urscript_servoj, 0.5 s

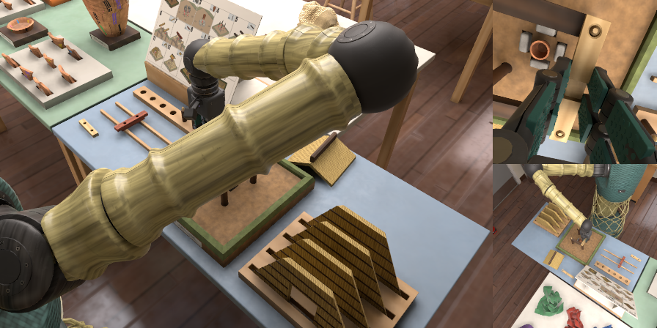R joints 136 53 34 124 -76 -63 -96, 600 -294 136, 0 0 -100, 50 86 0, 20. Torso joints 625. Base. Camera -172 -583 877, 68 16 -72, 24 -97 0
servoj([2.3754, 0.9295, 0.5974, 2.1638, -1.3209, -1.1063, -1.6680])
rq_move(210)
set_torso([0.625])
set_base([0.000, 0.000, 0.0000])

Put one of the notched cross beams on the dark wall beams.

servoj([2.3689, 0.9260, 0.5934, 2.1642, -1.3288, -1.0968, -1.6627])
rq_move(176)
set_base([0.000, 0.000, 0.0002])
